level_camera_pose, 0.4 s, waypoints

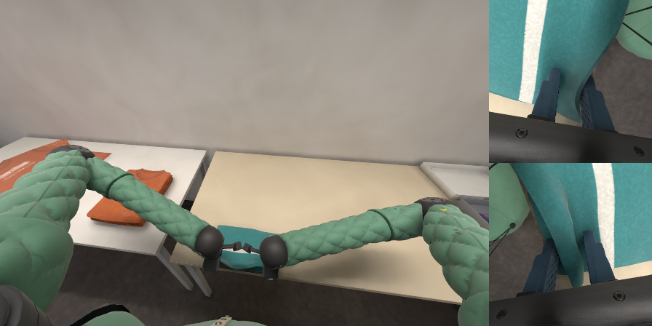R 91 720 221, 2 99 14, 12 -14 98, 28. L -106 712 240, 2 99 11, -13 11 -98, 22. Base. Camera 744, 0 66 75, 100 0 0
R523680305502599514512486598028 L474678310502599511487511402022 B500500500

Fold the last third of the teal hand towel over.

R522678302501600507512493599043 L473678307501600504487505401036 B500501501
